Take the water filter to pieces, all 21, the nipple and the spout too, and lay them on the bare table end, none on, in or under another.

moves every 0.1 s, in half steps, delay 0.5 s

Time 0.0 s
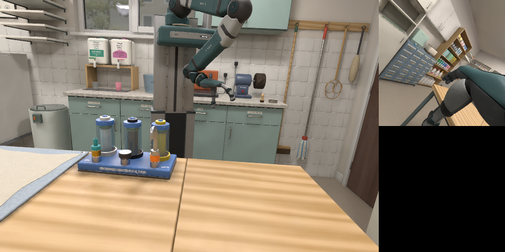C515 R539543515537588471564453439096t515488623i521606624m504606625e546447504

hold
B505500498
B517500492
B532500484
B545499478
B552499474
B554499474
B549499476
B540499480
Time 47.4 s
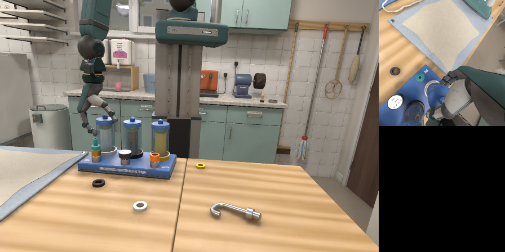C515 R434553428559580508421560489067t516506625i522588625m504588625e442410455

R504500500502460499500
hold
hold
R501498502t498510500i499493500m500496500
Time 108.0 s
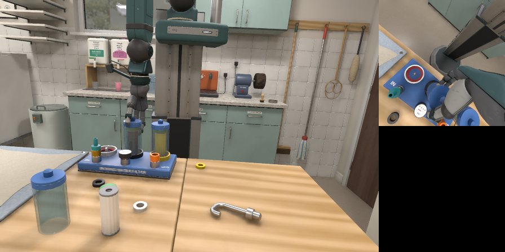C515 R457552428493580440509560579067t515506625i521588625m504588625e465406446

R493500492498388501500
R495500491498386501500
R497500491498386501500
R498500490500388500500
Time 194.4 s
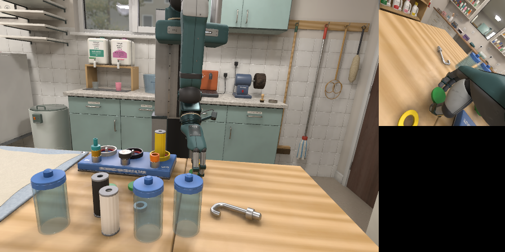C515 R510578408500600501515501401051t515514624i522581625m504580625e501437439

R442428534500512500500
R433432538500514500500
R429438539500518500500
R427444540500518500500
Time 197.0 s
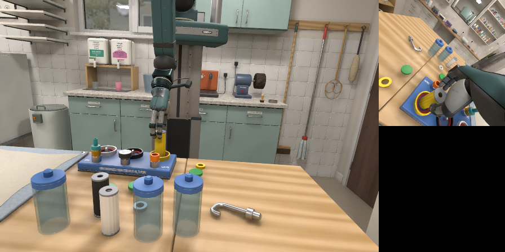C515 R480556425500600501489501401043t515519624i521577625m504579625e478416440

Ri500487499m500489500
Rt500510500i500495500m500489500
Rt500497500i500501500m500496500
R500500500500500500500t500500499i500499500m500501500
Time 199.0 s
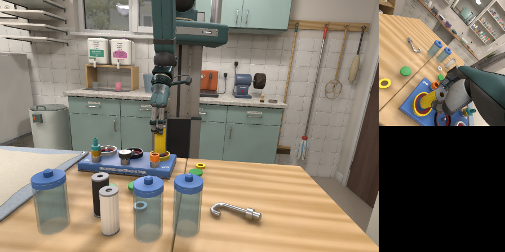C515 R480549425500600500489500401027t515525624i522567625m504567625e478409442

R519510401500494500500t502509498i499494499m500497499
R519522401500494500500t502511498i499493499
R520530403t502512497i499492498m500496499
R518536406500496500500t501512497
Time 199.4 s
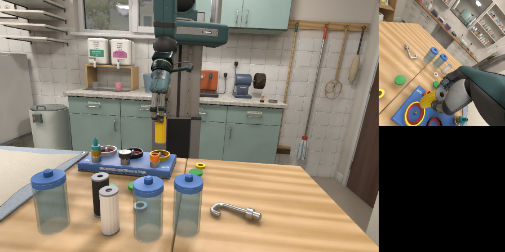C515 R482540415500600500492500400027t515525624i522567625m504567625e481399445

R518544410498496501500
R515552420498496501500
R512558445
R507558467
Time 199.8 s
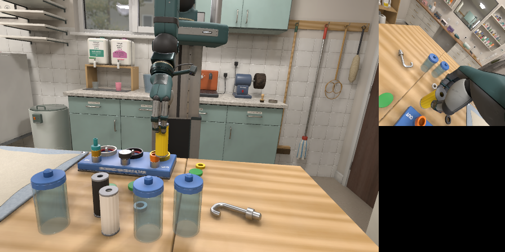C515 R486544394500600501496501400027t516525624i521567625m504567625e484406443

R504546488
R501530497
R501514502498500501500
hold
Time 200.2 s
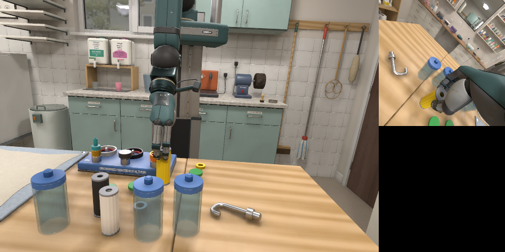C515 R489556377500600501499501400027t516525624i521567625m504567625e486421439

hold
hold
R500502500t500506499i500496499m500498499
Rt500499500i500499500m500499500
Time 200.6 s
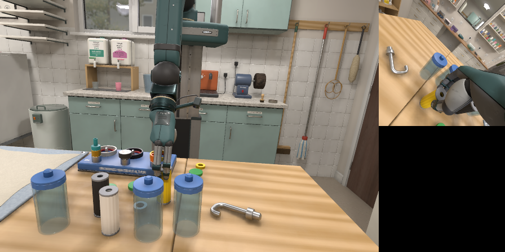C515 R490563375500600501499501400026t516525624i521567625m504567625e486429438

Rt500498500i500502500m500502500
R498500501t500496500i500504500m500505500
R498498501t500491500i500511500m500512500
R499490498i500510500
R500476500t500495500
R501462502i500502500
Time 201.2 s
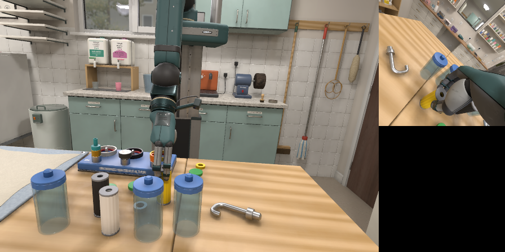C515 R490563375500600500499500400029t516523624i521568625m504567625e487429438

R498454507
R494452517
R484466544500504500500
R476484573500506500500
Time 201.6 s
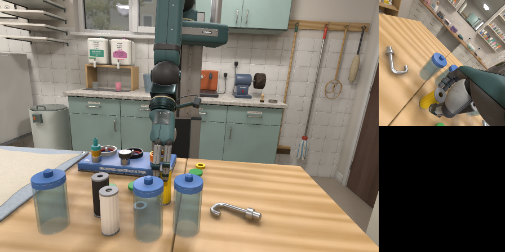C515 R490560375500600500499500400048t515515624i521579625m504579625e486427438

R471502588500506500500
R467516591500508500500
R469528588500508500500
R472534581500508500500
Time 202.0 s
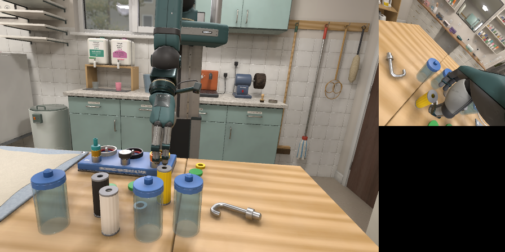C515 R488551380500600500498500400049t515515624i521579625m504579625e485416440

R479532559
R485528535
R494518517502502499500
hold
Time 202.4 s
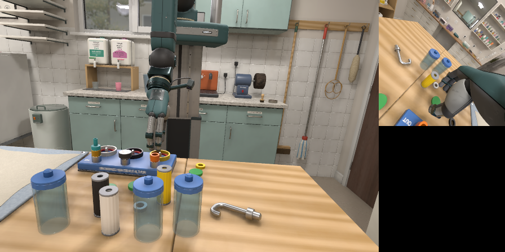C515 R482554399500600499492499400049t515515624i521579625m504579625e481414440

R498500501500500500500
hold
hold
hold
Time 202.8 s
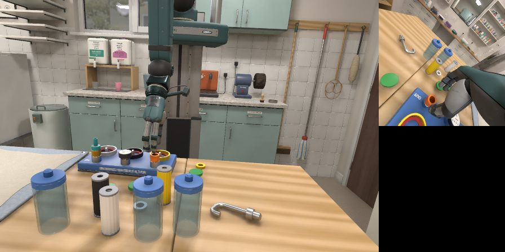C515 R479560408500600499489499401049t515515624i521579625m504579625e478419440

R500520500t500503500i500499500
R500538500t500508500i500495500m500498500
R500540500t500503500i500498500m500499500
R499532498t500507499i500495499m500497500
R500518500t500498500i500499500
hold
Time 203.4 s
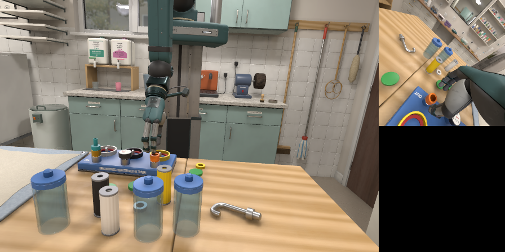C515 R478560408500600499489499401049t515515624i521579625m504579625e478421440

hold
Ri500501500
Rt500505500i500494500m500495500
Rt500512500i500488500m500488500
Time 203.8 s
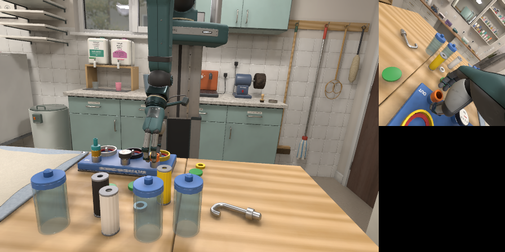C515 R478568408500600500489500401039t516522624i521574625m504577625e478427439

Ri500488500m500488500
Rt500511500i500489500m500488500
Rt499500500i500499500m500495500
Rt500500499i500498499m501500500
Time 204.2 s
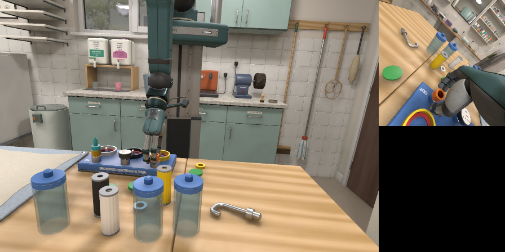C515 R478568408500600499489499401040t515519624i521574625m504575625e478428439

Rt501511497i499491497m501498498
Rt502521493i499485495m500495497
R500500500t503527490i499481493m500492496
Rt502526491m500492497
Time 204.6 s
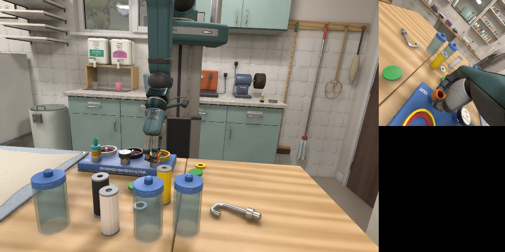C515 R478568408500600499489499401021t515527625i521564626m504562626e478427439

Rt502525491
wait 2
R500492500
R500484500
R500478500
R500476500
R500480500
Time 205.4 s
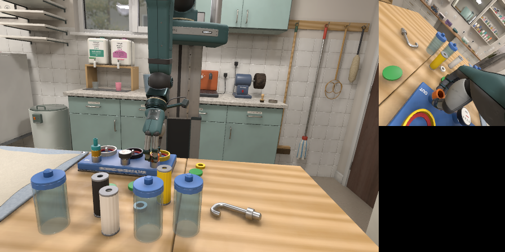C515 R479568408500600499489499401018t516529624i522563625m504562625e478428439

R505480496502498499500t503522493i499484495m501493497
R522476483502494499500t502517495i499487496m501494498
R542474470500488500500
R561488452500484500500
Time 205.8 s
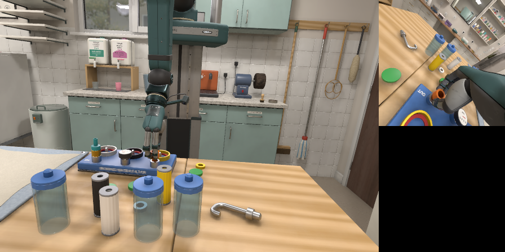C515 R478564408500600499489499401018t515529624i522562625m504562625e478424439

R577508442500482500500i498488496
R577530442500482500500t503519494i498487495
R567546450500486500500t503522493i499485495m500493497
R544556469499492498500t503524492i499483494m500492497
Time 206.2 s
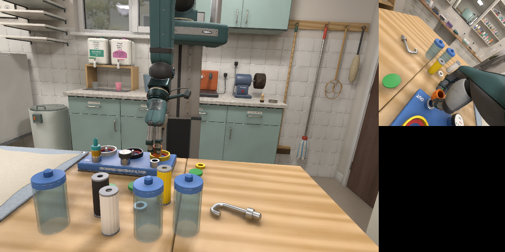C515 R483559405500600500494500400018t515529624i522562626m505562625e482419439

R519558489t503526491
R506546498
R501530502
R501516502t503522493i499485495m500493497
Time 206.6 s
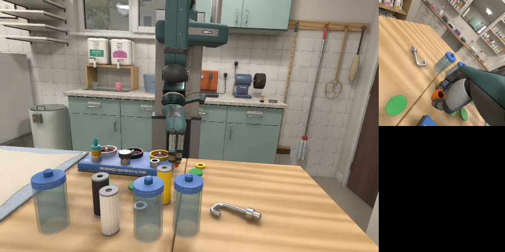C515 R498565392499600500506500400018t515529624i521562626m504562625e492426439

Rt503517495i499488496m500494498
Rt503519494i499487495m500494497
Rt502518495i499487496
Rt502514496i499490497m500496498
